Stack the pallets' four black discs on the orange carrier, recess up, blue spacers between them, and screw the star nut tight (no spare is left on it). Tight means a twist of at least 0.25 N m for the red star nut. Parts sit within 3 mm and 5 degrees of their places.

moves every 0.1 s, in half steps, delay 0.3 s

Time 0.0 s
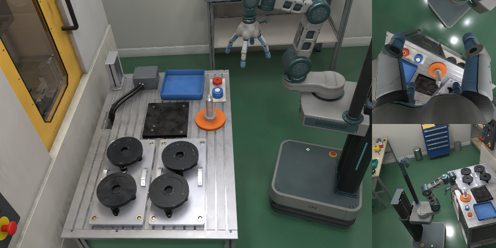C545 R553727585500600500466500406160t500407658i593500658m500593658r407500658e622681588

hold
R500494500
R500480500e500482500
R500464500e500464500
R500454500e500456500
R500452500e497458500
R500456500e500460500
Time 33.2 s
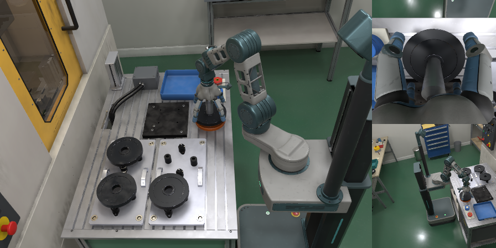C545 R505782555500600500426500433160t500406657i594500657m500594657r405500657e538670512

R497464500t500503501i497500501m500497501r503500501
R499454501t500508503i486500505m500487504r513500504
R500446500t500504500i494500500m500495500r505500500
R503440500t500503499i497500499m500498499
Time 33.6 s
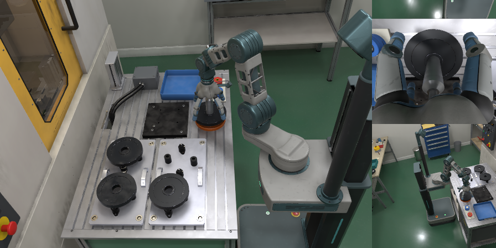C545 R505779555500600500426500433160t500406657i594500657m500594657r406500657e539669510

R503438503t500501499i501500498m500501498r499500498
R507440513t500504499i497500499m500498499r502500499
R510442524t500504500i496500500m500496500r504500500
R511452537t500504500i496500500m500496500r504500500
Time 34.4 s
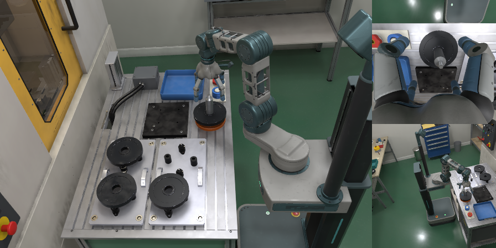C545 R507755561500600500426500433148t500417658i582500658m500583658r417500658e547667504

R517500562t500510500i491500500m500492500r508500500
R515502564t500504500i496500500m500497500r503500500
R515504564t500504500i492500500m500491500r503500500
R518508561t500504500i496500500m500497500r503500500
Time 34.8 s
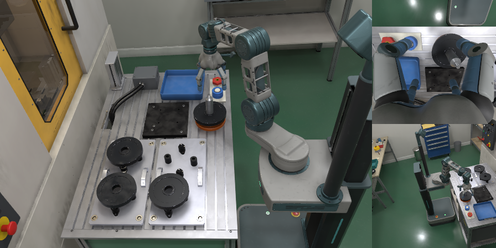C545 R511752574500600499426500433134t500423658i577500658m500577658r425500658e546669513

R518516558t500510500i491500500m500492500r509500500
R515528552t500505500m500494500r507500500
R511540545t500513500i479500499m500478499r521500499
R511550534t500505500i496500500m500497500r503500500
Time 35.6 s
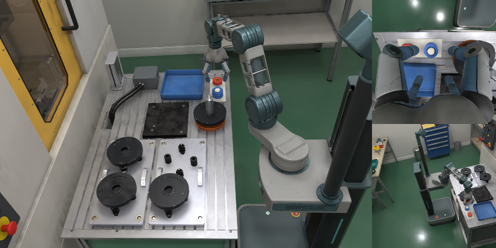C545 R517763596500600499426500433098t500441658i557500658m500558658r442500658e544676533

R500538500t500505500i496500500m500496500r505500500
R499526501i496500500m500496500r504500500
R500516500t500509498i485500497m500485497r515500497
Rt500503500i500500501m500501500r501500500
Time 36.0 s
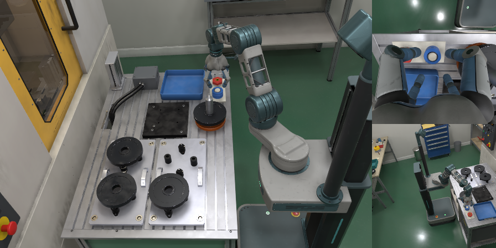C545 R517774597500600499426500433083t500447657i549500657m500549657r450500657e543679537

R500502500i504500501m500505501r496500501
hold
hold
R500506500m500501500r499500500
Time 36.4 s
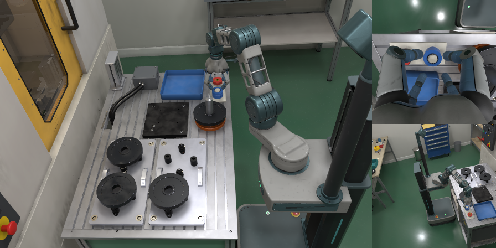C545 R517777597500600500426500433071t500453657i543500657m500543657r457500656e543680538

R501514501
R500520503
R500524503i499500500m500499500r501500500
R500526500t500504500i492500499m500492499r508500499
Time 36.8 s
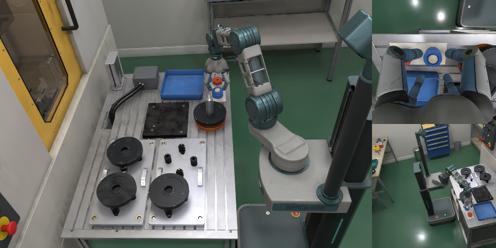C545 R517778598500600500426500433078t500452657i548500657m500548658r452500658e543680538

R500528500t500502500i499500500m500498500r502500500
R500528500t500506499i491500498m500491498r509500498
R500526500t500501500i502500500m500501500r499500500
R501520499
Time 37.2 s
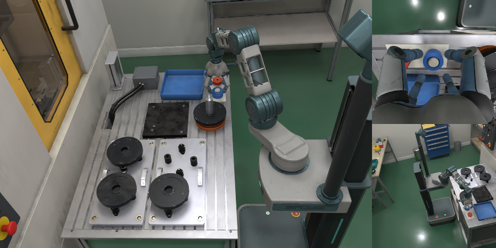C545 R517784598500600500426500433072t500454657i544500657m500545657r455500657e542682541

R501514499t500498501i504500501r496500501
R501508499
hold
hold
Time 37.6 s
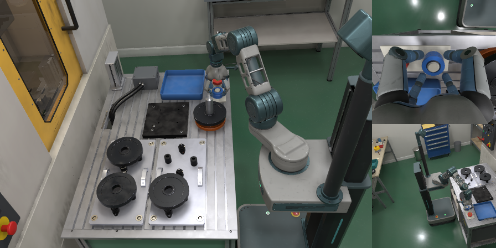C545 R517789598500600500426500433070t500456657i544500657m500544657r456500657e541684543

hold
Rt500505500i495500500m500496500r505500500
hold
Rt500505500i495500500m500496500r505500500
Rt500505500i495500500m500496500r505500500
Rt500505500i495500500m500496500r505500500
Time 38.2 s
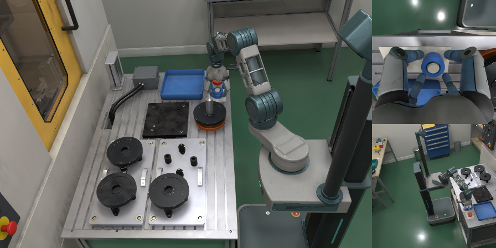C545 R517789598500600500426500433067t500457658i543500657m500543657r457500657e541684543

Rt500505500i495500500m500496500r505500500
Rt500505500i495500500m500496500r505500500
Rt500501500i500500501m500496500r500500501
Rt500503499i496500499m500497499r504500499
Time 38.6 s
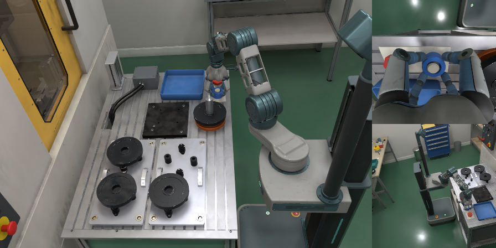C545 R517789598500600500426500433056t500463658i537500657m500538657r463500657e541684543

Rt500507497i489500496m500491497r511500496
Rt500512495i482500493m500484494r518500493
Rt500513496i481500493m500482494r519500493
Rt500512496
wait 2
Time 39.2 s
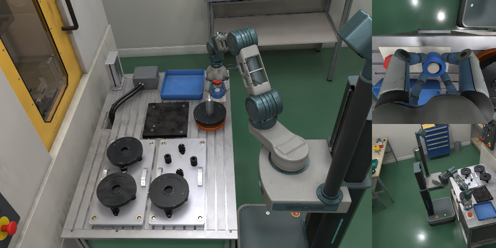C545 R517789598500600500426500433051t500466657i535500657m500536657r465500657e541684543

R499490501
R499476501
R499458501
R499442501
R500428500
R500420497
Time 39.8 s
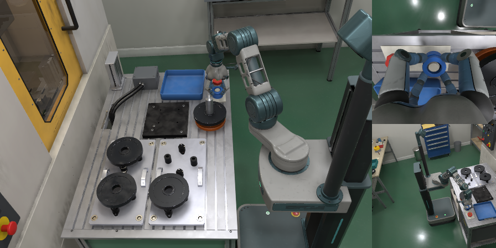C545 R517787598500600500426500433051t500466657i535500657m500536657r465500657e541683542

R499418493
R496418490
R493420482
R490426470
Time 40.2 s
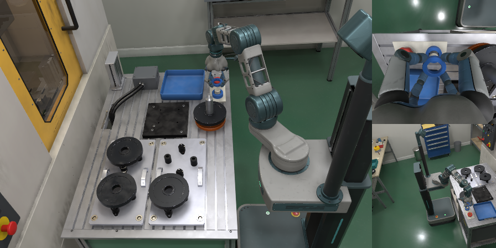C545 R517772598500600500426500433051t500466657i535500657m500536657r465500657e543679537

R488438453
R485452439
R482470428
R479482422
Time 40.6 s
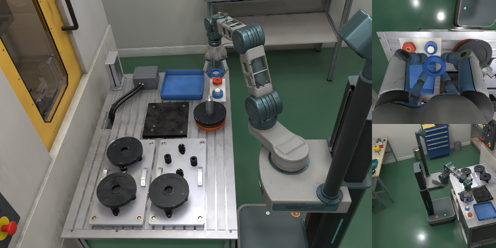C545 R516755594500600500426500433051t500466657i535500657m500536657r465500657e545675530

R476492419
R478496418
R478498418
R479502422
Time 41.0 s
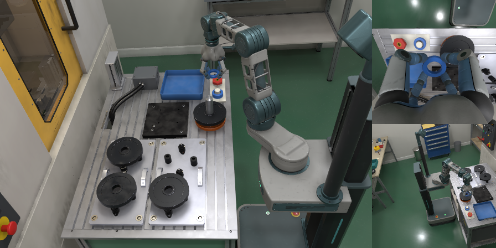C545 R512748579500600500426500433051t500466657i535500657m500536657r465500657e546670517

R482516436
R486530455
R493530476
R499522493
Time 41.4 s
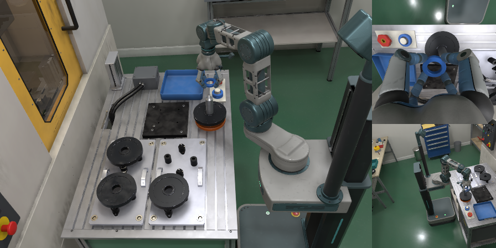C545 R507747562500600500426500433051t500466657i535500657m500536657r465500657e548667504

R500512500
hold
hold
hold
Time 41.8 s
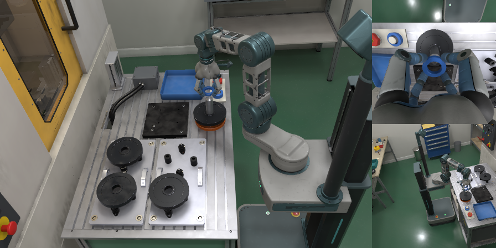C545 R506753556500600500426500433051t500466657i535500657m500536657r465500657e548667501

R500500500
hold
R501502499
R501504499
R501504499
R500506500
R500508500
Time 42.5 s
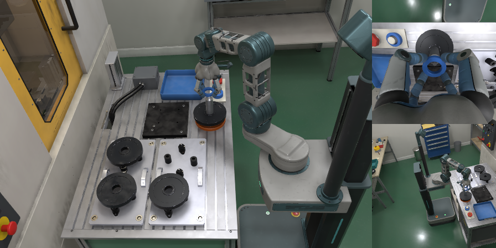C545 R506754555500600500426500433051t500466657i535500657m500536657r465500657e547667501

R501510499
R503510497
R501510499
R500510500
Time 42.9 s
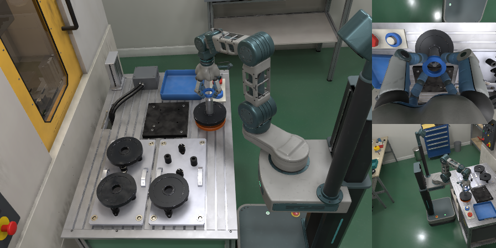C545 R506755555500600500426500433051t500466657i535500657m500536657r465500657e547667501

R500510500
R501512499
R500512500
R500512500
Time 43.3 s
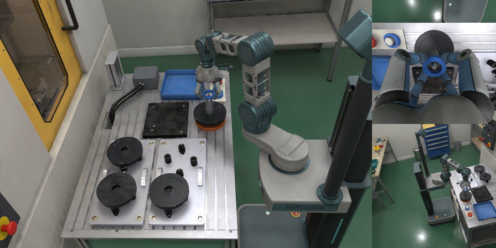C545 R506758555500600500426500433051t500466657i535500657m500536657r465500657e547667502

R500512500
R500510500
R500510500
R500512500
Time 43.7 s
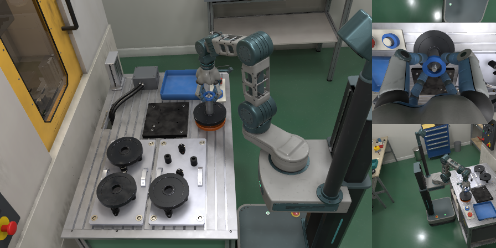C545 R506760555500600500426500433051t500466657i535500657m500536657r465500657e546667502

R501512499
R501510499
R501510499t500511497m500482494r519500493
R501510499
